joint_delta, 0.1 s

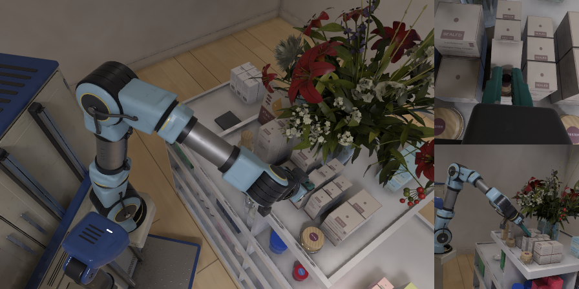R joints 38 10 -61 112 64 50 -89, 265 -664 114, 52 -50 -69, -71 -71 -1, 10. Torso joints 730. Camera -168 -500 809, 59 12 -80, 20 -98 0

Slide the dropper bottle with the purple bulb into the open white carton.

R508507508517522490477497
